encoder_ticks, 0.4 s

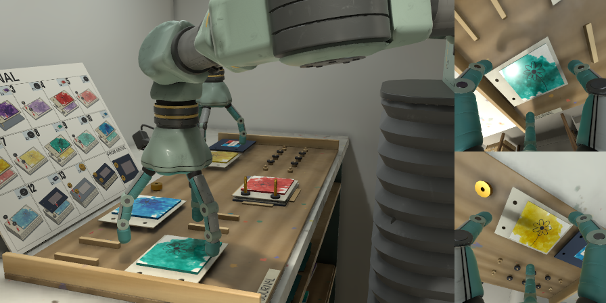R joints 94 24 -109 67 -107 90 -75, 613 -189 67, -1 -1 -100, -2 -100 1, 131, tips 0 -73 146, 63 37 147, -64 37 146. L joints 89 59 -100 104 -123 96 -73, 470 348 59, 0 2 -100, 0 -100 -2, 130, tips 0 73 147, 63 -36 147, -63 -36 147. Torso joints 335. Base. Camera 201 937 325, 31 -92 -23, -95 -32 0
3115,2322,805,2806,835,3075,1194,131,0,-73,146,63,37,147,-64,37,146,3060,2725,910,3235,646,3138,1212,130,0,73,147,63,-36,147,-63,-36,147,335,0,0,2048

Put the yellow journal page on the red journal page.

3104,2321,805,2802,832,3063,1188,132,0,-74,147,63,37,146,-63,37,146,3060,2725,910,3236,646,3138,1212,130,0,73,147,63,-36,147,-63,-37,147,335,0,0,2048
